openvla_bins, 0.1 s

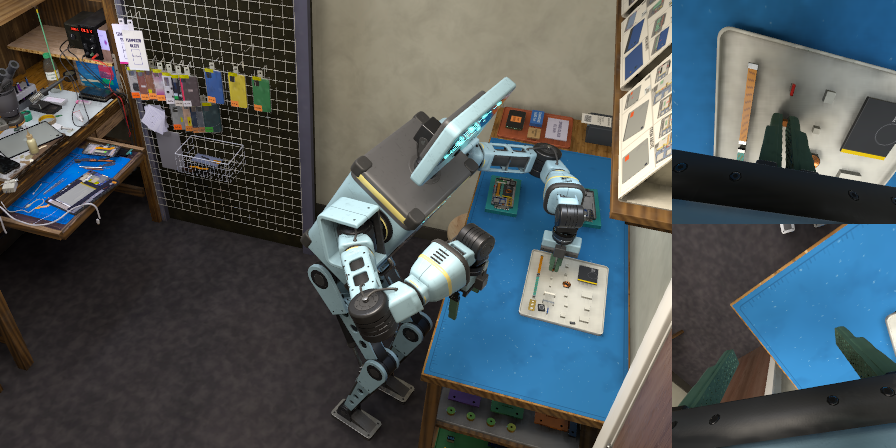R 336 201 1730, 0 76 65, 61 -51 60, 110. L 688 135 2086, 0 76 65, 94 23 -26, 6. Base. Camera 2329, 0 -76 -65

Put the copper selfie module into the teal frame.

128 128 128 128 128 128 255 128 125 126 128 128 128 12 128 128 128
